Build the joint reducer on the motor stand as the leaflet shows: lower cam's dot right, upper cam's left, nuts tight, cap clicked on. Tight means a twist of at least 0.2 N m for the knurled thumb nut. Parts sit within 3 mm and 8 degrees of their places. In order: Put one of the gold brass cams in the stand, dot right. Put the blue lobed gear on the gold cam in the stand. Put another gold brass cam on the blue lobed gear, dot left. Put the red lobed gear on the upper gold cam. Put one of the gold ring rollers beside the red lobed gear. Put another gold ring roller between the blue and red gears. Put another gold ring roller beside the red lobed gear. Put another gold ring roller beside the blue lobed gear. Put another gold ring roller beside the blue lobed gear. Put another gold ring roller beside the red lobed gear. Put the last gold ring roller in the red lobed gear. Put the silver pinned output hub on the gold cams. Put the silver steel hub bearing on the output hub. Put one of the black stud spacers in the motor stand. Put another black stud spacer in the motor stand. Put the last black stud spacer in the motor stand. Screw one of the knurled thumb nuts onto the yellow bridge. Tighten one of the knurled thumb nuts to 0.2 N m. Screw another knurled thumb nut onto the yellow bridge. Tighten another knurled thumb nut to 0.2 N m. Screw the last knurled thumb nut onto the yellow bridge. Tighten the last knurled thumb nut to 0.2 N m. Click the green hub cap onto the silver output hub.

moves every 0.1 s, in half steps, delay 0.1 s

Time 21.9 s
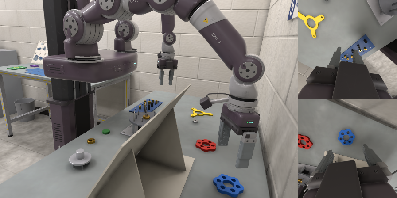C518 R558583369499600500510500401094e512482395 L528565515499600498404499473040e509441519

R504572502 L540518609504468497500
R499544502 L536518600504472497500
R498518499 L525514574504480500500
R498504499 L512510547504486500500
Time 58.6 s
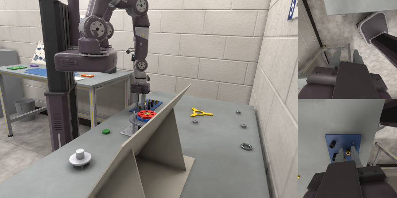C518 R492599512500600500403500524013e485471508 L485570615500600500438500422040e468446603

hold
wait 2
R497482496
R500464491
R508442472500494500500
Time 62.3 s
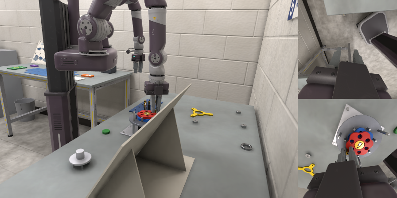C518 R510583457500600500402500479013e497457462 L485570615500600500438500422040e468446603

hold
R498498499500500500510
R498498499500500500506
hold
hold
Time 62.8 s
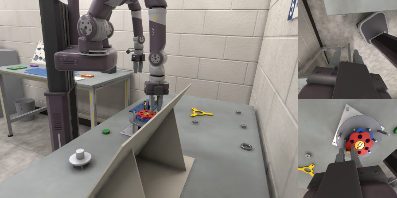C518 R510583457500600500402500479019e497457462 L485570614500600500438500422040e468446603

R499500502
hold
hold
hold
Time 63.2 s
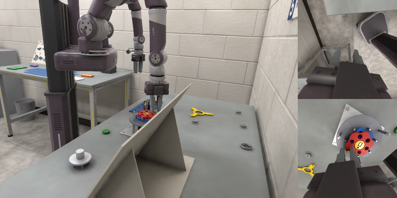C518 R510583457500600500402500479019e497457462 L485570614500600500438500422040e468446603

R500490504
R502480514500496500505
R509482543500490500500
R516490574500484500500
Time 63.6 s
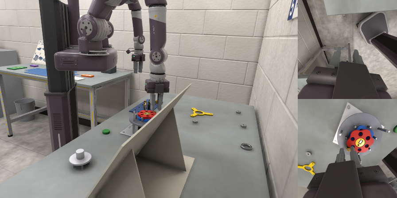C518 R511581462500600500403500475024e497454466 L485570614500600500438500422040e468446603

R515498598500478500500
R508506615500472500500
R495512619501470498500
R481516619503470499500
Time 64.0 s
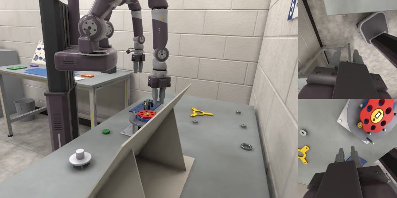C518 R514582485500600499410500457024e499456485 L485570615500600500438500422040e468446602

R467520616503472499500
R456524610502472501500
R448526597500474500500
R448528583500476500500
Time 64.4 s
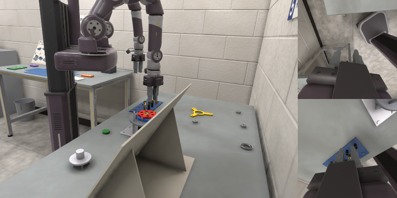C518 R505587508500600500420500439024e498460505 L485570615500600500438500422040e468446602

R461524558500484500500
R476518533500492500500
R491510513503496499500
hold
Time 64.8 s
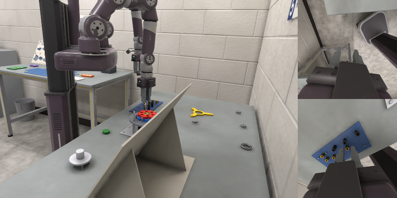C518 R499592517500600499426499433024e495464514 L485570615500600500438500422040e468446602

hold
hold
hold
hold
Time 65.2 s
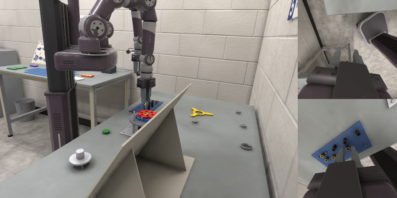C518 R499592517500600500426500433024e494464514 L485570615500600500438500422040e468446603

R498498499
hold
hold
hold
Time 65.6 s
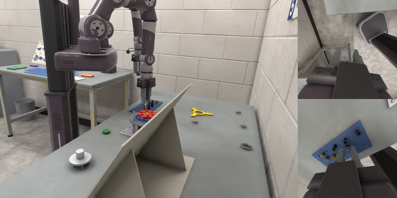C518 R499592517500600500426500433024e493464514 L485570615500600500438500422040e468446603

R499512497
R501526498e520526510 Le498500499
R501530498
R500526500
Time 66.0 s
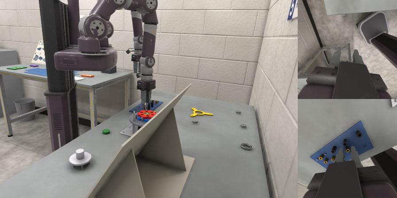C518 R500596517500600500426500433024e497469515 L485570615500600500438500422040e468446602

R498514499
hold
hold
R499500497500500500476
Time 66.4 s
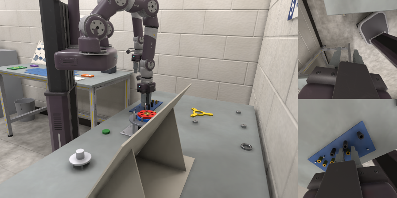C518 R500598517500600500426500433024e497471516 L485570615500600500438500422040e468446602

R499500497
hold
hold
hold
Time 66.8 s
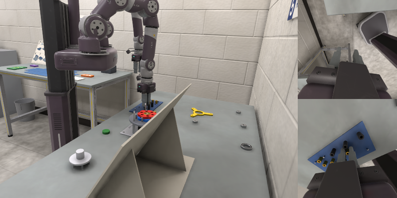C518 R500599517500600500426500433013e497471516 L485570615500600500438500422040e468446602

R498498499
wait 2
R498480499
R497458496
R499426488
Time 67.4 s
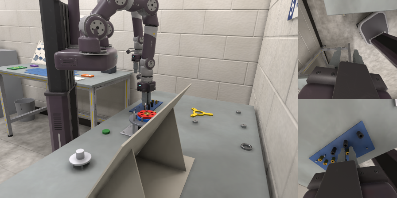C518 R500594517500600500426500433013e496467515 L485570615500600500438500422040e468446602

R502402474
R506398449
R513410423
R519432402499502502500
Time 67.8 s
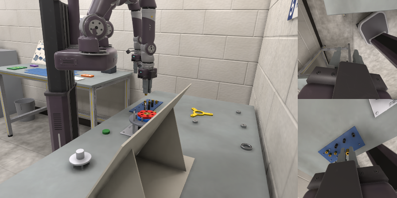C518 R502573507501600501426501433013e489447502 L485570615500600500438500422040e468446602

R521454385
R523474377
R522490374
R521504373496502500500
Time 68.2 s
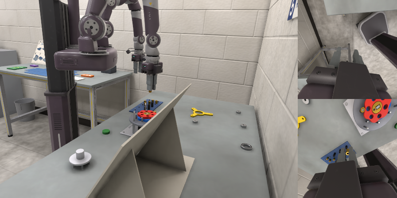C518 R507567482500600502425501433013e488442481 L485570615500600500438500422040e468446602

R522514374
R521522380
R519526390
R513528414
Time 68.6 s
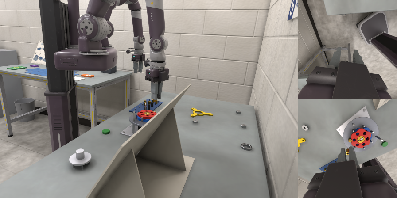C518 R512571457500600501425501434013e491447463 L485570614500600500438500422040e468446602

R508526441497502501500
R505520464
R503514481
R499508493
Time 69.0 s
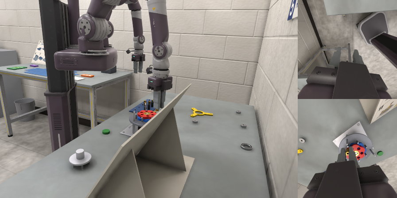C518 R513576448499600500424500435013e493452457 L485570614500600500438500422040e468446602

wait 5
R497498501
hold
hold
hold
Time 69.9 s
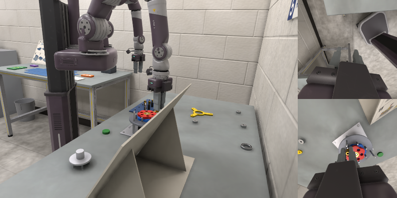C518 R513577448500600500424500435013e494452457 L485570614500600500438500422040e468446602

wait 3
R499508502
R500518500
R500520500
R498518499
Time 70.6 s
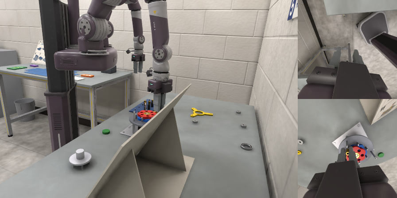C518 R513579448499600500424500435013e495455456 L485570614500600500438500422040e468446602

R498514499
R498508499
R497506501
R497506501
